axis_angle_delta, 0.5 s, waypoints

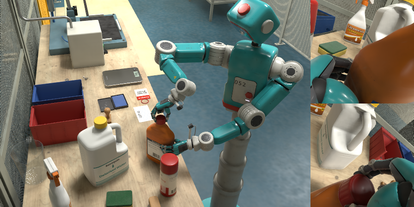R 362 -231 218, 21 3 -98, 40 -91 6, 31, tips 5 10 82, 17 48 82, 4 52 83, -6 28 37, -14 28 34. L 372 -203 116, -8 -96 -26, -100 8 -1, 51, tips 8 9 80, 13 -52 83, 2 -52 84, -8 -52 82, -18 -54 73. Camera 1174 227 988, -69 -41 -60, -51 86 0

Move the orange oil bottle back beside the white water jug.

right position: -0.1 -0.1 -0.1; rotation: -0.01 -0.03 1.00 7.7; gripper: 1.6; thumb: 1.6 3.6 -1.6; index: -0.4 -1.6 -0.5; middle: -0.1 -1.9 -0.7; ring: 0.0 0.0 0.0; little: 0.0 0.0 0.0
left position: 0.0 0.0 -0.1; rotation: 0.23 0.46 0.86 0.6; gripper: 6.3; thumb: 0.0 0.9 -0.4; index: 0.0 -1.5 -0.3; middle: 0.0 -1.5 -0.2; ring: 0.0 -1.5 -0.2; little: -0.1 -1.0 -0.3
